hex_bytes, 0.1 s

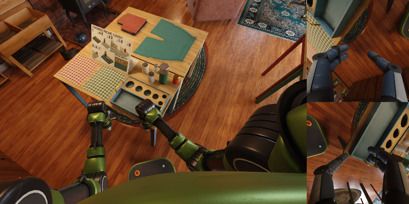R -50 857 312, -11 92 38, -17 -40 90, 46, tips 0 -32 146, 12 31 147, -12 31 147. L -282 877 324, -7 91 40, 18 41 -90, 45, tips 0 32 145, 12 -31 146, -12 -31 146. Base. Camera 1813, 0 89 46, 100 0 0

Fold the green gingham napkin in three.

800800800800800800A1B800800800800800800800800800800800800800800800A388008008008008008008008008007F68687E0
